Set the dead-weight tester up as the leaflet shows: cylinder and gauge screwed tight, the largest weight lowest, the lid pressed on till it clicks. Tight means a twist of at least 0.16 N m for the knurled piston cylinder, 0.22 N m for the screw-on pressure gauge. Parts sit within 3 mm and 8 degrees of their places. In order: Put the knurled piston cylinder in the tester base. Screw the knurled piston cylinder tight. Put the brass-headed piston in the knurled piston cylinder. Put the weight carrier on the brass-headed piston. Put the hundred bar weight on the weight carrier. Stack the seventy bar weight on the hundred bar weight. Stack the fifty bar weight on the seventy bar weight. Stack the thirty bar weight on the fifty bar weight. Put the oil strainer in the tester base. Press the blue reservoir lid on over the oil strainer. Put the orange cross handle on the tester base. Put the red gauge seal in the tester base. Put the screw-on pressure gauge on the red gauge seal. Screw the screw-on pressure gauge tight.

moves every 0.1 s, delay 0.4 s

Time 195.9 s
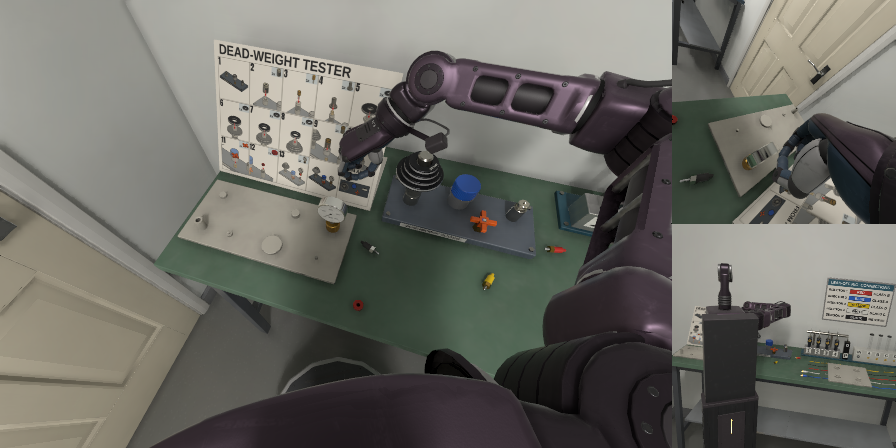C558 R512601336499600500401499486000t514534590i516542591m505537555r492534549l482533545e588552305 E488558

E452498
E418497
E392496
E383495
E396496
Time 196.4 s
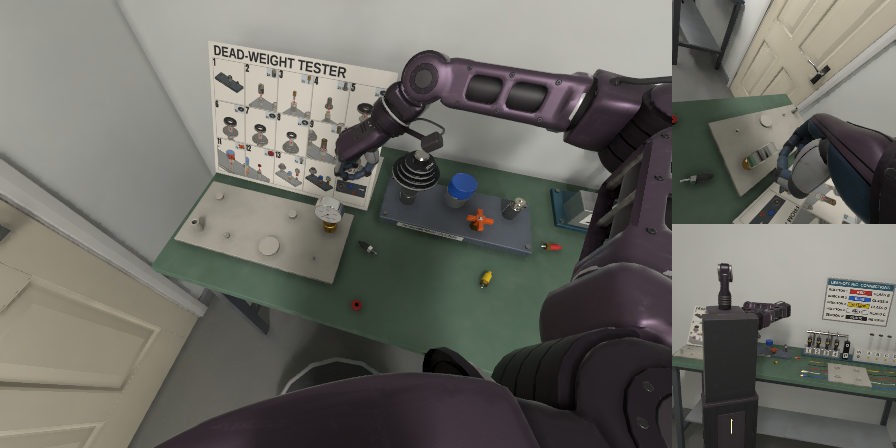C557 R508601336499600500402499483000t514534590i516542591m505538554r492535548l482534544e586552308 E486558

E426497
hold
hold
hold
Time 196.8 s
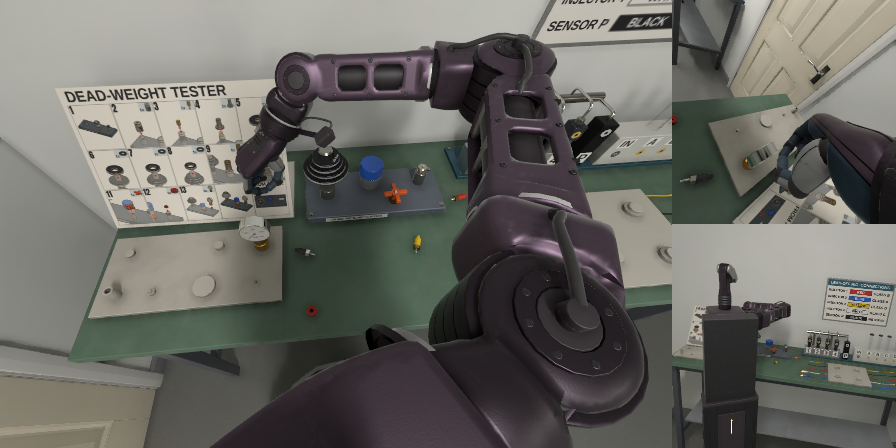C557 R464602330499600500418499443000t514534590i516542591m505538554r492535548l482534544e547552336 E461557

hold
hold
hold
R501500497
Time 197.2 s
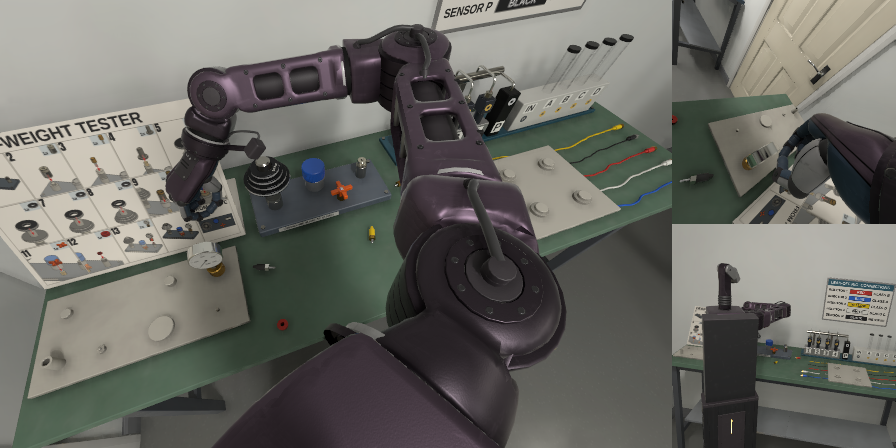C556 R446602321499600500430499429000t515534590i516542591m505538554r492535548l482534544e526552343 E450556

R508505489501498500500t500502499i500498498m500500501l500500501
R516510479501496500500t500494501i499508500m500499504r500499502
R524515470500494500500t499486501i498517500m500498505r500499505l501499504
R528518464500492500500t499484501i497519500m500500504r500499504l500499503
R529519461500491500500t499487501i498513500m500500502
R529519460500490500500t500494500m500500504r500500502l500500501e510505498
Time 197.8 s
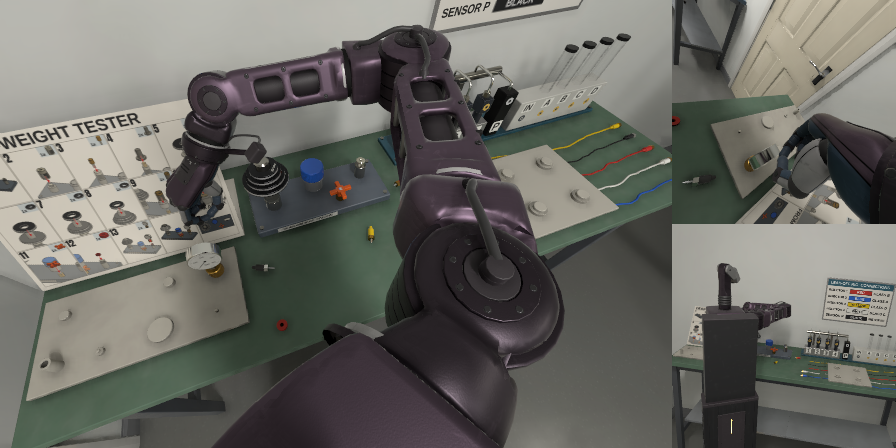C556 R448603318499600501431500427000t514533590i516543591m506538554r492535548l482534544e526552343 E450556

R529520460499490499500t500498499l500500501
R530520461499490499500r500500502l500500501
R528519465500491500500r500500502l500500501
R525516469500491500500l501499502
